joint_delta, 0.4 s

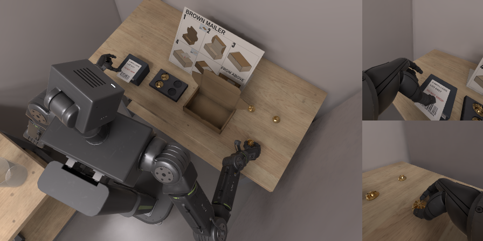R joints -38 39 10 108 -15 -35 128, 373 -462 32, 66 21 -72, 29 -96 0, 16, tips 13 19 104, 13 56 105, 6 38 53, -8 35 48, -18 34 43. L joints -24 28 3 137 5 -59 85, 421 260 162, 52 -46 -72, -67 -74 0, 43, tips 12 -2 105, 13 -77 106, 6 -37 62, -8 -34 55, -18 -33 50. Torso joints 856. Base. Camera -21 -294 1200, 29 15 -95, 43 -90 -1

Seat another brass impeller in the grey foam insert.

R490548484664546359472485t501512497i502488497m500500500r499500500l500500500 L500500500500500500500499t500500500i500501500m500500500r500501499l500500499 B500500500
